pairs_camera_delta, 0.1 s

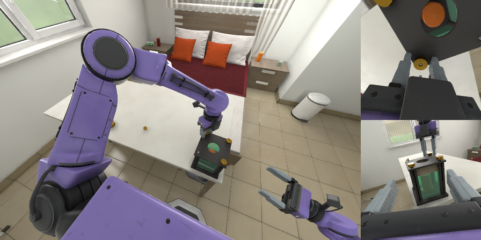R 330 229 463, -77 -51 37, 63 -60 49, 94. L 128 63 605, 0 63 77, -86 40 -32, 37. Base. Camera 693, 0 -63 -77

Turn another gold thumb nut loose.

L: position x=+0 y=+0 z=+0 rotation rx=+0.0 ry=+0.0 rz=-0.1 grip=-3 | base forward=+0 left=+0 turn_left=+0.0
